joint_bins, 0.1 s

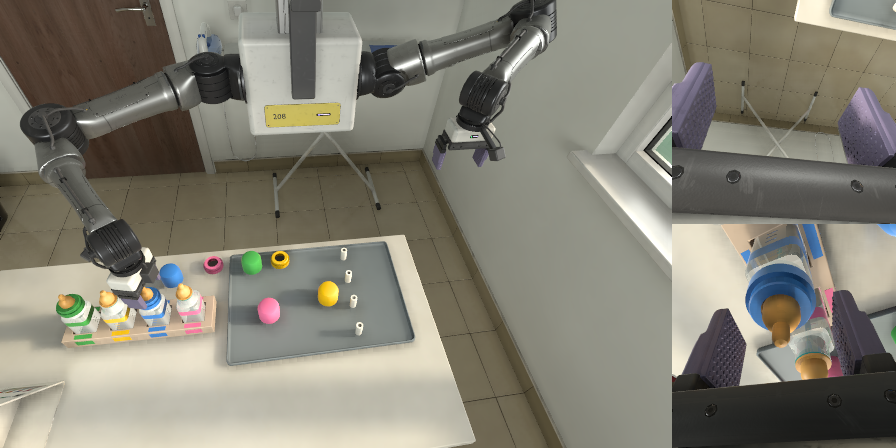R joints 82 66 -95 101 85 -79 139, 497 -408 161, 0 0 -100, -97 24 0, 66. L joints -16 116 26 130 114 -80 48, 355 346 370, 0 0 -100, 0 -100 0, 94. Torso joints 345. Base. Camera 1008 -81 940, -64 14 -76, 15 99 5

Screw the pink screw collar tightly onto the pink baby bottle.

131 130 128 132 129 125 99 196 128 128 128 128 128 128 128 255 128 128 128 128
